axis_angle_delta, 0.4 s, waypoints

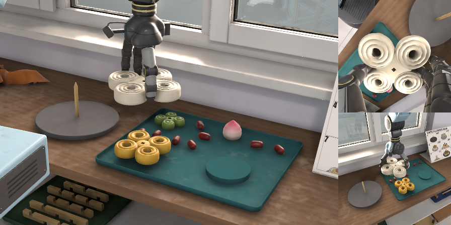R 681 -84 183, 0 0 -100, 82 58 0, 116, tips 0 -73 176, 30 94 176, 0 66 178, -30 95 176. Camera -548 -597 716, 85 31 -42, 35 -94 2

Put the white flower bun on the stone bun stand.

position: 3.4 16.0 0.4; rotation: 0.42 -0.79 -0.45 0.4; gripper: 10.2; thumb: 0.0 1.2 0.2; index: 0.0 0.0 -0.1; middle: 0.0 -1.9 0.1; ring: 0.0 0.0 0.0
